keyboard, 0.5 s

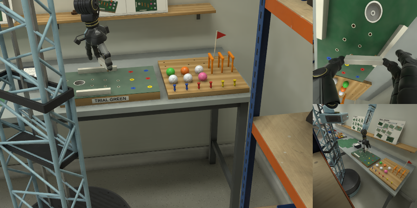R -271 727 1691, 15 98 9, -49 0 87, 104, tips 0 -68 176, 30 94 176, 0 59 178, -30 94 176. Base. Camera 832, -2 50 87, 100 3 0

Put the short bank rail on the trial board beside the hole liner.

> a90 f4 s30 e16 x15
